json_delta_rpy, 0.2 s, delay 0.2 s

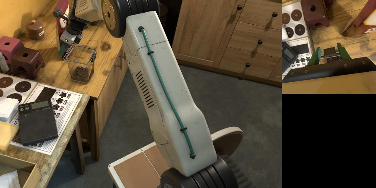R 257 -836 825, 30 -30 -91, -70 -71 0, 53. Camera 507 71 1583, -40 -52 -75, -85 52 9

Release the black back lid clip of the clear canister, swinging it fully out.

{"arm": {"position": {"x": -0.1, "y": -0.8, "z": -0.6}, "rotation": {"roll": 1.5, "pitch": 1.0, "yaw": 0.0}}}
